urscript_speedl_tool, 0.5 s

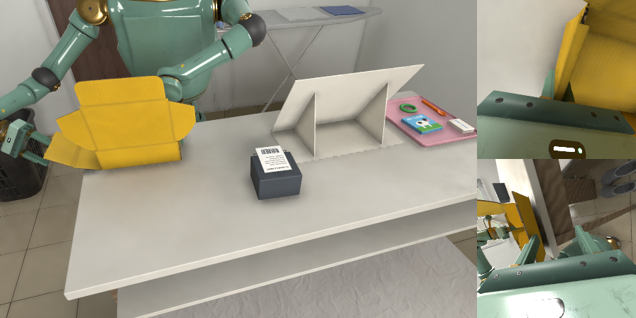R -612 596 789, 82 57 -7, -57 81 -11, 70. L -206 597 861, 0 100 0, -98 0 -19, 9. Base. Camera 1400, 0 62 79, 100 1 0

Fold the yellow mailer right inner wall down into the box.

speedl(in_tool([0.005, -0.074, -0.009, 0.00, -0.04, 0.00]), a=5) # right
rq_move(93) # right
speedl(in_tool([0.000, 0.000, 0.000, 0.00, 0.00, 0.00]), a=5) # left
rq_move(254) # left
set_base([0.000, 0.000, 0.000])
